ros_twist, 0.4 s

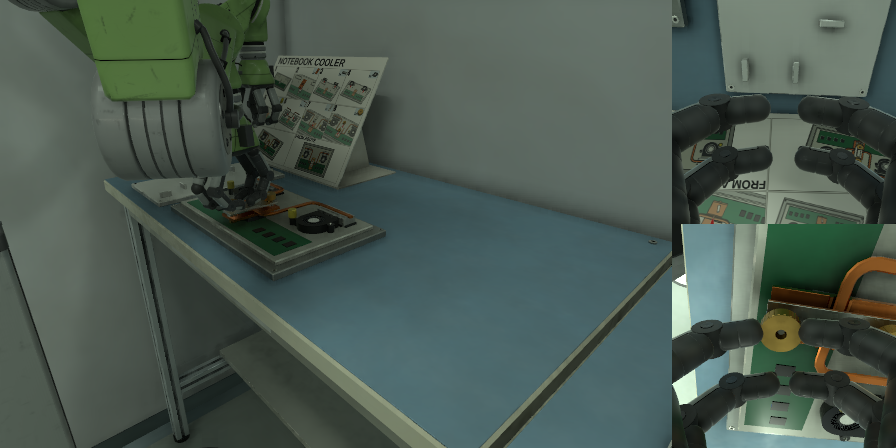R 239 15 39, 2 -8 -100, 98 21 1, 20, tips 19 -19 131, 18 17 131, -18 11 128, -18 -11 129. L 463 317 105, 0 0 -100, -2 100 0, 15, tips 18 15 130, 18 -16 131, -18 -15 130, -18 15 130. Base. Camera -62 -585 283, 59 70 -39, 76 -65 -1

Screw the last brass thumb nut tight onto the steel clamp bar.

right_twist: {linear: {x: 0.000, y: 0.000, z: 0.000}, angular: {x: 0.00, y: 0.00, z: 0.00}}
right_gripper: {position: 0.025}
right_thumb: {thumb_x: -0.002, thumb_y: -0.017, thumb_z: 0.005}
right_index: {index_x: -0.003, index_y: 0.024, index_z: 0.008}
right_middle: {middle_x: 0.000, middle_y: 0.009, middle_z: -0.001}
right_ring: {ring_x: 0.000, ring_y: -0.007, ring_z: 0.000}
left_twist: {linear: {x: 0.000, y: 0.000, z: 0.000}, angular: {x: 0.00, y: 0.00, z: 0.00}}
left_gripper: {position: 0.015}
left_thumb: {thumb_x: 0.000, thumb_y: 0.000, thumb_z: 0.000}
left_index: {index_x: 0.000, index_y: 0.000, index_z: 0.000}
left_middle: {middle_x: 0.000, middle_y: 0.000, middle_z: 0.000}
left_ring: {ring_x: 0.000, ring_y: 0.000, ring_z: 0.000}
cmd_vel: {linear: {x: 0.000, y: 0.000}, angular: {z: 0.000}}
